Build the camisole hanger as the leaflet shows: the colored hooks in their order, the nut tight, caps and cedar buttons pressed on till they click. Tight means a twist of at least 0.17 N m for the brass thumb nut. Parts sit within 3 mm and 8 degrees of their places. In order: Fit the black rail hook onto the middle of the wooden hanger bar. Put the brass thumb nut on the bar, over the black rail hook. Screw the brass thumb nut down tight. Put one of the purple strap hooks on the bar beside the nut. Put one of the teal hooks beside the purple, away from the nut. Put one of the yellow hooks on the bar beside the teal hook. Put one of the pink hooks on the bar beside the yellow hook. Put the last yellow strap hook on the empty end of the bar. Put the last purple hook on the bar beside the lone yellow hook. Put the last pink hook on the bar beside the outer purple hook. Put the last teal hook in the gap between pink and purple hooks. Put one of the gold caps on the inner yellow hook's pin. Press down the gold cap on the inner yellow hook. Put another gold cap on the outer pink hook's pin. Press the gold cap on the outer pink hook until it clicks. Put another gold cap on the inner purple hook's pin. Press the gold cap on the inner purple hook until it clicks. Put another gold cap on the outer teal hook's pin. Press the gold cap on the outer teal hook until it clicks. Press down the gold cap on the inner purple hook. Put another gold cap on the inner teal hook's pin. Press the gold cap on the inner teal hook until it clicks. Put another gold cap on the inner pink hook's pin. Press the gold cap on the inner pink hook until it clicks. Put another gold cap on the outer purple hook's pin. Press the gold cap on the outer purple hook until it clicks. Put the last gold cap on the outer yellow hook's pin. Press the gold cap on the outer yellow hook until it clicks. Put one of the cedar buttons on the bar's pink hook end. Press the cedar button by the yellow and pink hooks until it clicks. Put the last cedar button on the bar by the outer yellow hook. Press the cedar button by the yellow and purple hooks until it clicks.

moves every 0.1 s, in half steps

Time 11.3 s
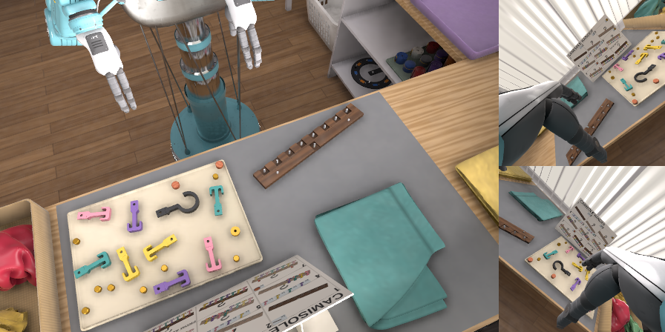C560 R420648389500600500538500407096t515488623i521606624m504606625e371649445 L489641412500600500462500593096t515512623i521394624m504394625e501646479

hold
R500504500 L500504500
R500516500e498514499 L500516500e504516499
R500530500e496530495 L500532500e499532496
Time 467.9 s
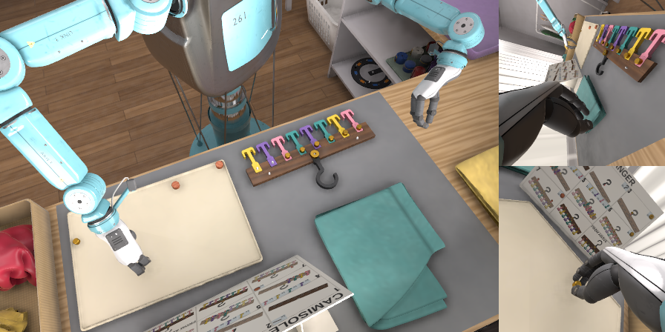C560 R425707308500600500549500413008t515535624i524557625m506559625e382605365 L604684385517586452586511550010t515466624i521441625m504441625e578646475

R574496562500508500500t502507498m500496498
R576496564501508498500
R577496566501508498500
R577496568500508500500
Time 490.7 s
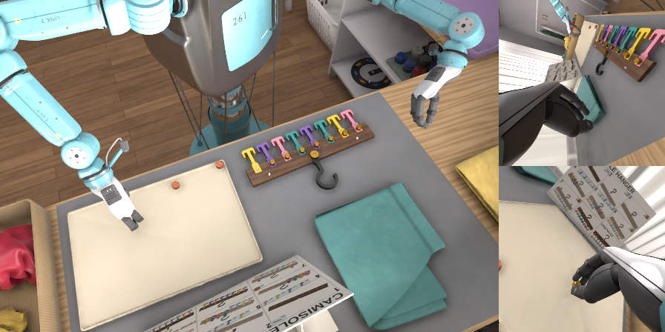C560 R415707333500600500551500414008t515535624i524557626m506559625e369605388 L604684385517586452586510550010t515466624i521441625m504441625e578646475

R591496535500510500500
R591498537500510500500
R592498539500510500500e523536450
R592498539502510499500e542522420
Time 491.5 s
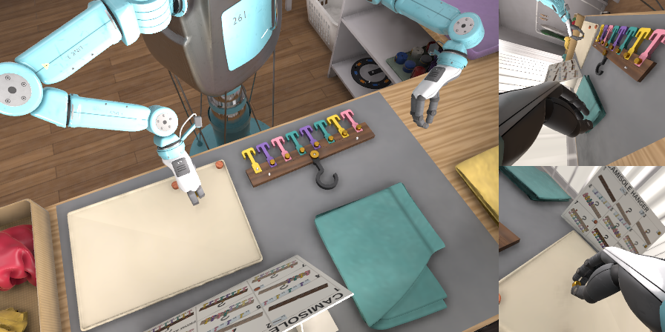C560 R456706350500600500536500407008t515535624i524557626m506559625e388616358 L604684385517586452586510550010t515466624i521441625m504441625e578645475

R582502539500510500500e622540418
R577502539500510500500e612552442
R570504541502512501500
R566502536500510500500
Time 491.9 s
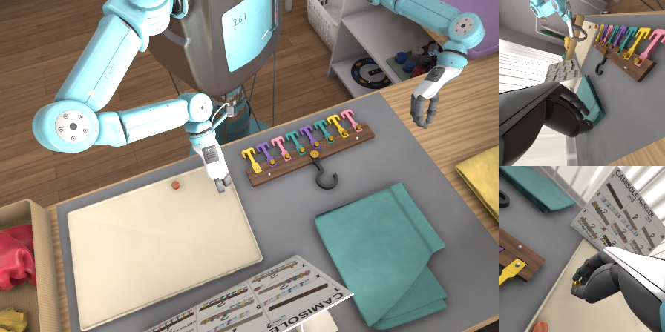C560 R473706358500600500529500404008t515535624i524557626m506559625e413625343 L604684385517586452586510550010t515466624i521441625m504441625e579646475

R559504531500510500500
R554506529500510500500
R549506526500510500500
R542506525500510500500
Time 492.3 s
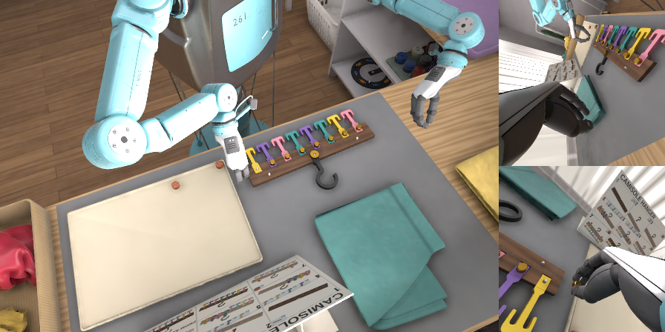C560 R484707365500600500521500402008t515535624i524557626m506559625e432633340 L604684385517586452586510550010t515466624i521441625m504441625e579646475

R538506523500512500500
R532506518500512500500e558516507
R527506515500510500500
R522506512500508500500
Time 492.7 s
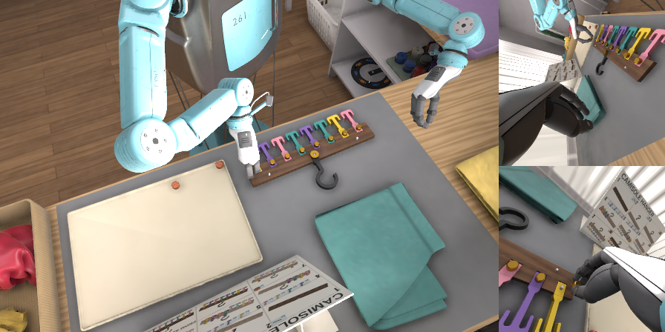C560 R492709369500600500513500401008t515535624i524557626m506559625e444637342 L604684385517586452586510550010t515466624i521441625m504441625e578646475

R515508510500508500500
R512506507500508500500
R510506506500506500500
R505506505
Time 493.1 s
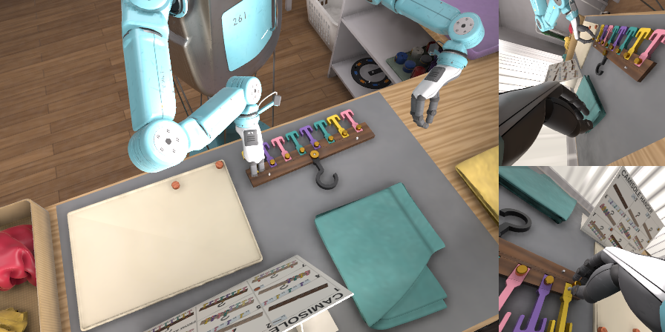C560 R495710370500600500507500400008t515535624i524557626m506559625e448640343 L604684385517586452586510550010t515466624i521441625m504441625e578646475

R503506503
R502504501
R502502499
hold
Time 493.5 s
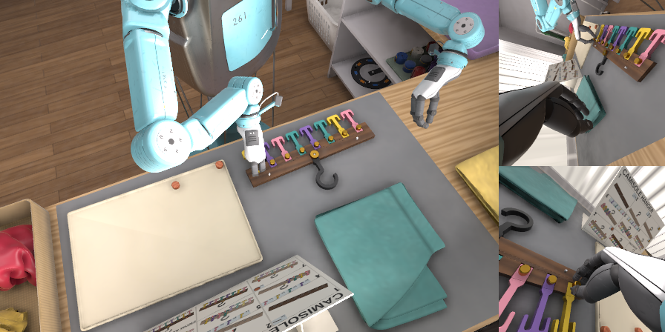C560 R495711371500600500507500400008t515535624i524557626m506559625e449641343 L604684385517586452586510550010t515466624i521441625m504441625e578646475

hold
R500506500
R499510502
R499508502
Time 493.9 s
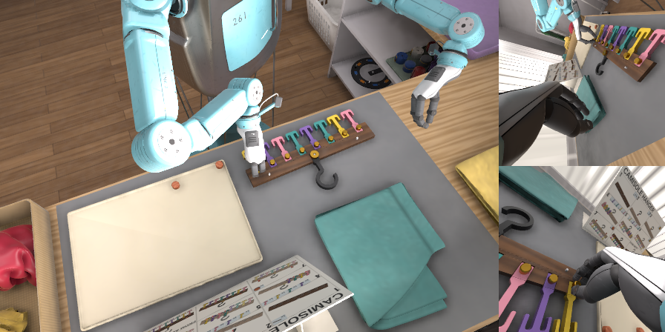C560 R495712371500600500507500400008t515535624i524557626m506559625e449642344 L604684385517586452586510550010t515466624i521441625m504441625e578646475

R500506500
R500506500
R500506500
hold
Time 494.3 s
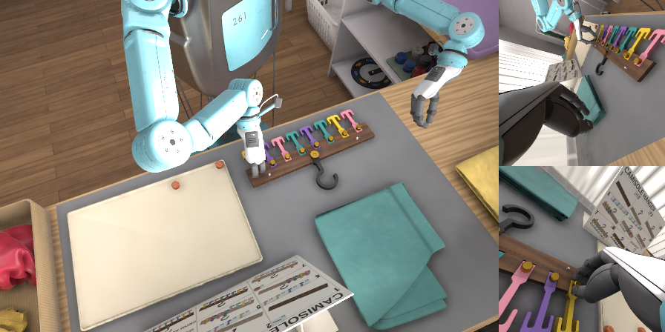C560 R495713371500600500507500400008t515535624i524557626m506558625e449642344 L604684385517586452586510550010t515466624i521441625m504441625e578646475

hold
hold
Rt500504499i499498499m500498499
Rt499500500i500499500m500499500
Rt500499500i500501500m500501500
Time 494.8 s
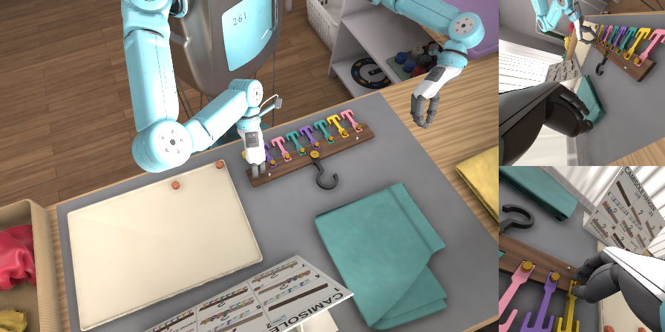C560 R495713371500600500507500400009t515534624i524557626m506559625e449642344 L604684385517586452586510550010t515466624i521441625m504441625e578646475

Rt500498500i500502500m500502500
Rt500498500i500503500m500503500
Rt500498500i500503500m500503500
hold
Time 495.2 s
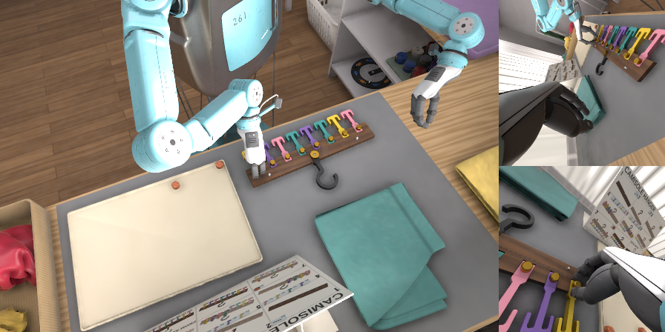C560 R495713371500600500507500400014t515532624i524560626m506561625e449642344 L604684385517586452586510550010t515466624i521441625m504441625e578646475

Ri500503500
R500496500
R500492500
R498486501
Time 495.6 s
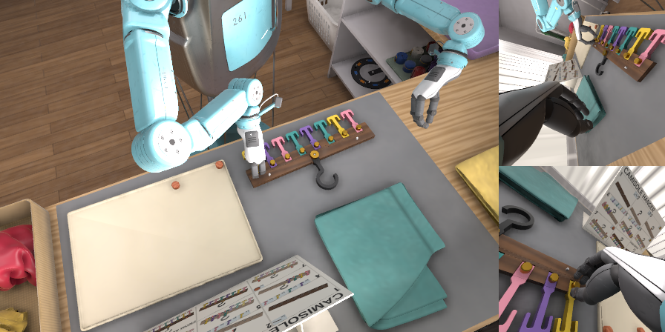C560 R495712371500600500507500400016t515531624i524563626m506562625e449642344 L604684385517586452586510550010t515466624i521441625m504441625e578646475

R498484499
R499488498
hold
hold
Rt501503500i499496500m500497500
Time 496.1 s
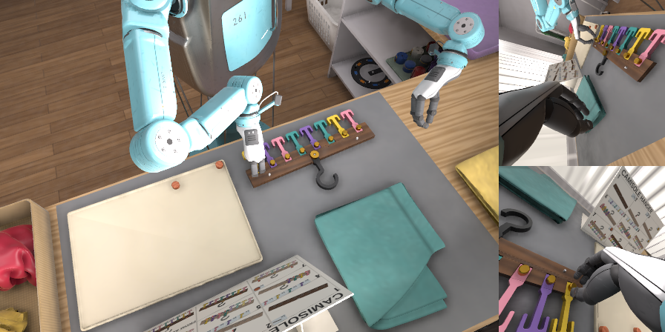C560 R495710371500600500507500400016t515531624i524563626m506562625e448641343 L604684385517586452586510550010t515466624i521441625m504441625e578646475

Rt501505500i499494500m500495500
Rt500505500i500494500
Rt500505500i500494500m500495500
Rt500505500i500494500m500495500
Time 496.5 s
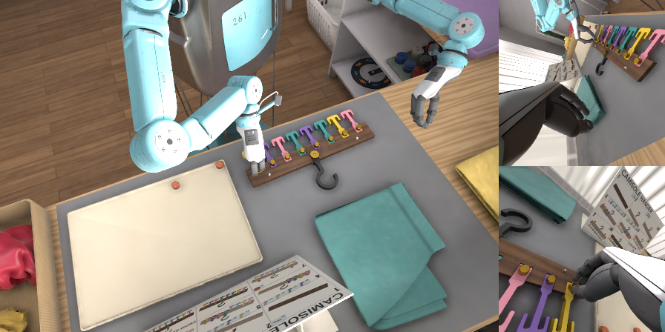C560 R495710371500600500507500400006t515536624i524556626m506557625e448641343 L604684385517586452586510550010t515466624i521441625m504441625e578646475

Rt500505500i500494499m500495500
Rt500505500i500496499m500495500
R501504502t500503499i500497499m500499499
R500508500t501508497i499495499m500496498e507498502
